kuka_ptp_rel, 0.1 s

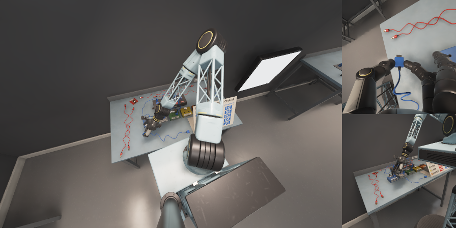R joints 34 63 43 140 4 -6 19, 423 223 1012, -4 61 -79, 84 -40 -36, 20, tips 0 -22 175, 30 94 177, 0 21 177, -30 106 171. Torso joints 754. Camera 4 176 1891, 49 -21 -85, -40 -92 0

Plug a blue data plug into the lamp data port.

PTP_REL {A1 0.14, A2 -2.69, A3 -1.19, A4 -1.01, A5 1.49, A6 4.30, A7 1.40}
GRIP(5.1)
